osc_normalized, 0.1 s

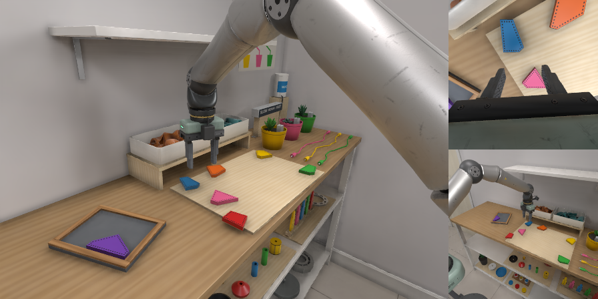R 638 -199 101, -1 0 -100, -38 -92 0, 62. Base. Camera 178 301 401, 57 -74 -36, -79 -62 3

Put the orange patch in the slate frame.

[0.024, -0.123, -0.038, -0.001, 0.001, -0.063, -0.12, 0.000, 0.000, 0.000]
